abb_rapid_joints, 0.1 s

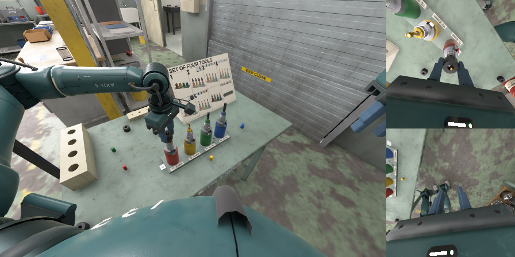R joints 112 67 -88 109 -74 108 -129, 393 -323 1104, 0 -1 -100, -12 -99 1, 31. L joints 94 47 -95 117 -89 88 145, 400 171 957, 0 1 -100, -97 24 0, 33. Torso joints 389. Base. Head 12 46. Camera 108 17 1318, 68 14 -72, 21 -98 0
T_ROB_R: MoveAbsJ [111.5,67.3,-88.0,109.3,-74.5,108.0,-128.6], vmax, fine, tool0;
T_ROB_R: g_MoveTo 30.7;
T_ROB_L: MoveAbsJ [93.9,47.2,-94.5,116.7,-88.5,87.6,145.2], vmax, fine, tool0;
T_ROB_L: g_MoveTo 33.3;
Set_torso [389.1];
Set_base [0.0,0.0,0.0];
Set_head [11.9,45.9];

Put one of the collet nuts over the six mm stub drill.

T_ROB_L: MoveAbsJ [93.4,47.1,-94.8,116.6,-89.2,87.1,145.2], vmax, fine, tool0;
T_ROB_L: g_MoveTo 24.5;
Set_head [11.8,45.8];
